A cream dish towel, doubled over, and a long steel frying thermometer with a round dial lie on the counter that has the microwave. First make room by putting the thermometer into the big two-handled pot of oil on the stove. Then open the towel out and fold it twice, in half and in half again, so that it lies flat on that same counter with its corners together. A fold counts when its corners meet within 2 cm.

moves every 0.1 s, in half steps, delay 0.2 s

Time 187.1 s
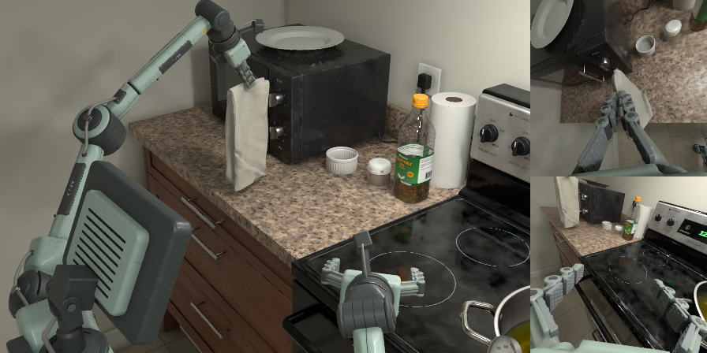C528 R541658464522536591597501477116e521667331 L484628623526578556561532427003e412627544

R503490464494510501500 L472504562511498506500
R501490470497508500500 L475502552509500505500
R504492472496508502500 L477502546509500505500
R503492477496506502500 L481502541506498505500
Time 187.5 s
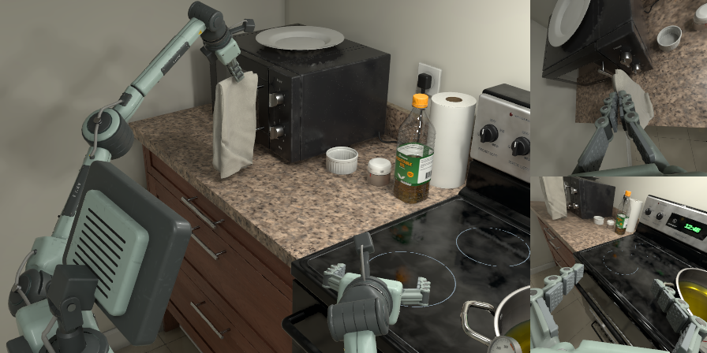C528 R542655456529539587595500468116e518668326 L477629637522575563559541431003e416629545

R504494482497506500500 L489500534505498504500
R504496485 L493500522506500502500e551508484
R501496488498502499500 L492502517e537510485
L493502509504498501500
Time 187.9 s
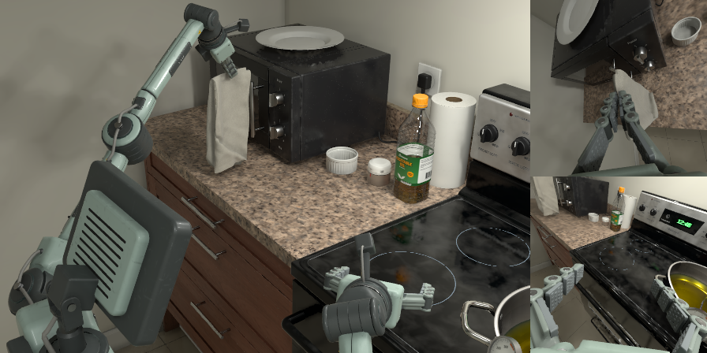C528 R542654451533541585593500464116e516669324 L473629645520573566558545432003e426631542

L502502501502498501500
hold
hold
hold
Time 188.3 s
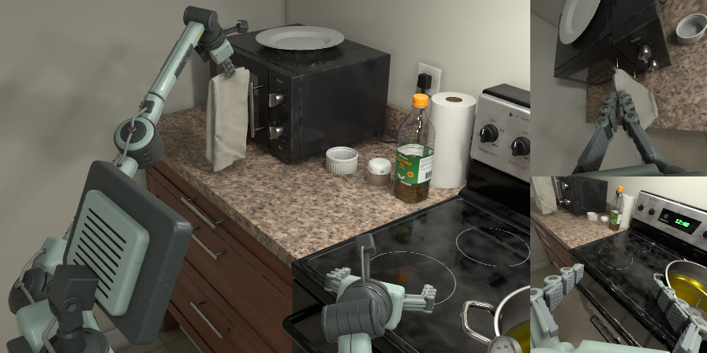C528 R542654450534542584593500463116e515669324 L472630647519571567558547434003e432633540

L500498500
hold
hold
L500500500
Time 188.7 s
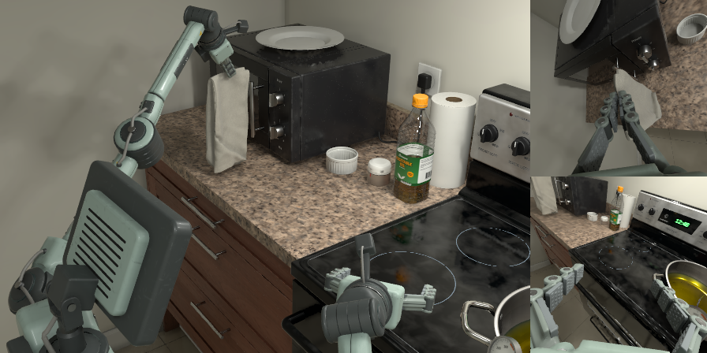C528 R542653450534542584593500463116e515669324 L472630647519571568558547434003e432633540

hold
hold
hold
hold
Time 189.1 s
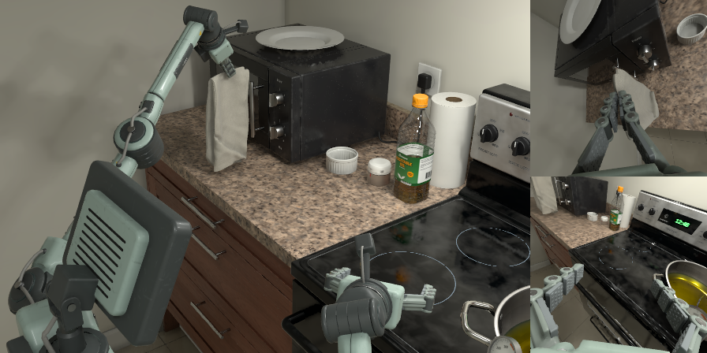C528 R542653450534542584593500463116e515669324 L472630647519571568558547434003e432633540

hold
hold
hold
hold
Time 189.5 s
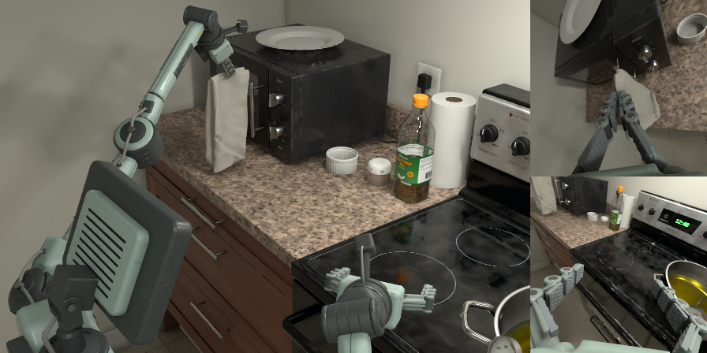C528 R542653450534542584593500463116e515669324 L472630647519571568558547434003e432633540

hold
hold
hold
hold
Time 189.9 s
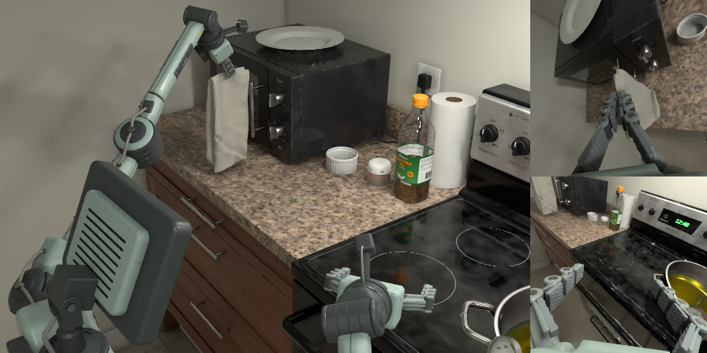C528 R542653450534542584593500463116e515669324 L472630647519571568558547434003e432633540

hold
hold
hold
hold
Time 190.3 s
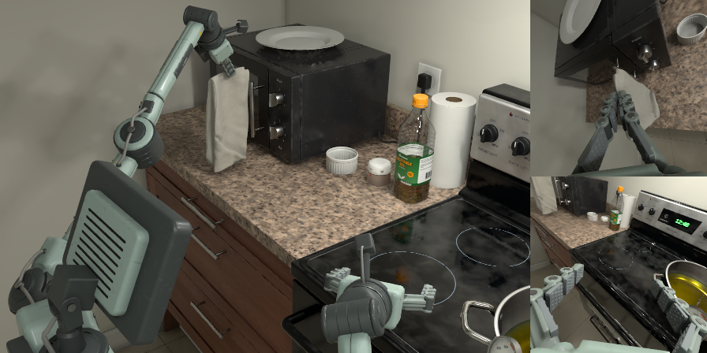C528 R542653450534542584593500463116e515669324 L472630647519571568558547434003e432633540

hold
hold
hold
hold
hold
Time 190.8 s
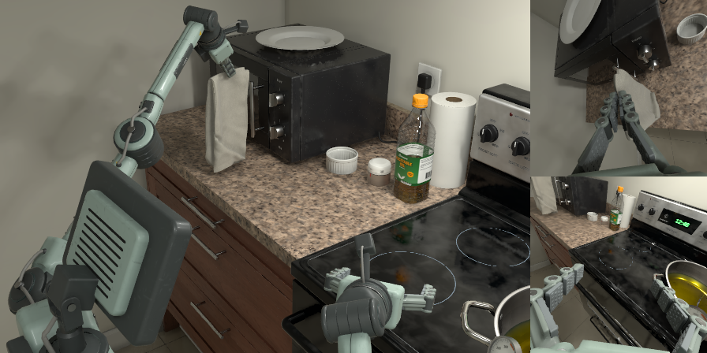C528 R542653450534542584593500463116e515669324 L472630647519571568558547434003e432633540

hold
hold
L508500493500498500500e446494521
L514506485500496500500e412492535
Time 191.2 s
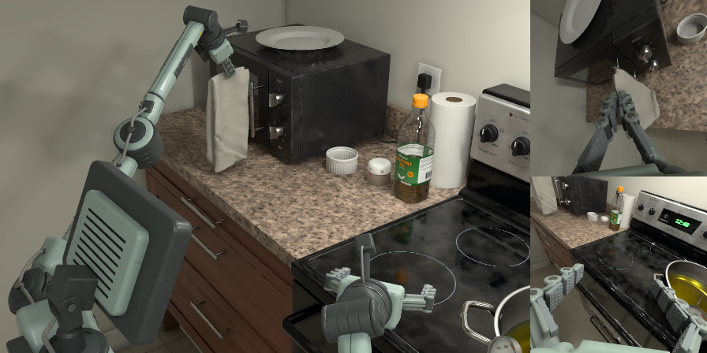C528 R542653450534542584593500463116e515669324 L472630647519571568558547434003e432633540

L512510479500496500500e431498527
L524514463500496500500
L535518446502494501500
L538520435500494503500
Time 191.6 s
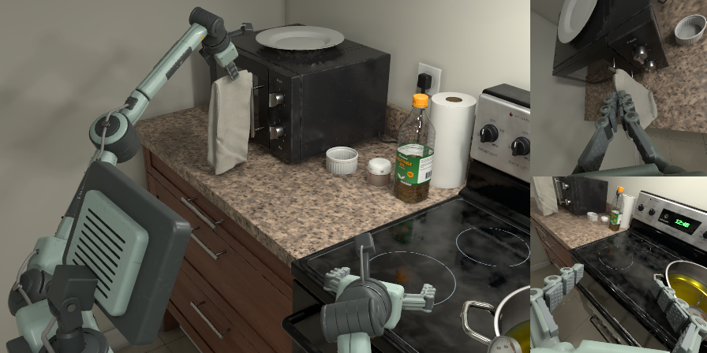C528 R542653450534542585593500463116e516669324 L475631643517571568560547436003e419632545

L540520432500498503500
L544520430500502503500
L544520430499504504500
L544522430
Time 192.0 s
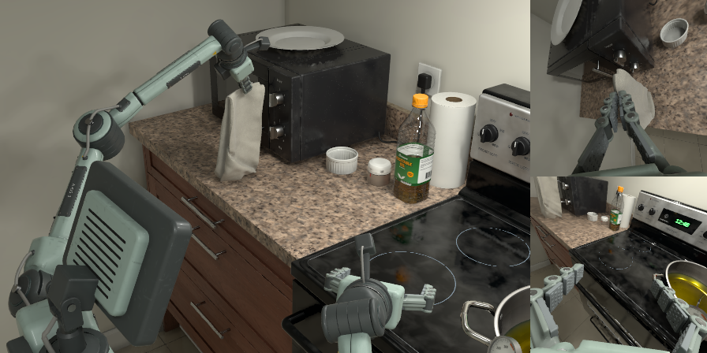C528 R542653450534542585593500463116e516669324 L484636629513570570561550439003e411631547

L544522430499504504500
L543524432499504504500
L543526432499506504500
L543530432499506504500
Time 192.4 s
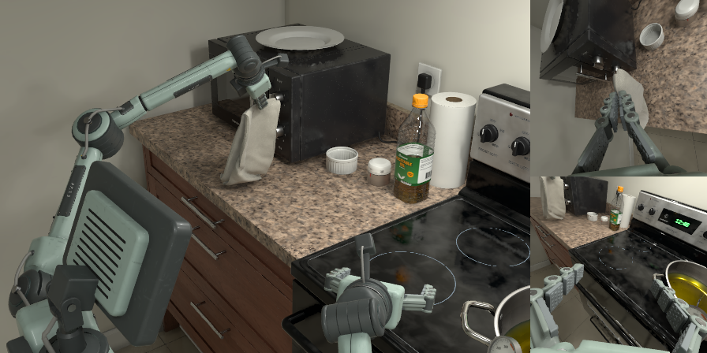C528 R542653450534542584593500463116e516669324 L492640615513570570558552437003e410630547

L542532434500506503500e515492491
L540534435500506503500
L540536435500508503500
L539544437500508503500
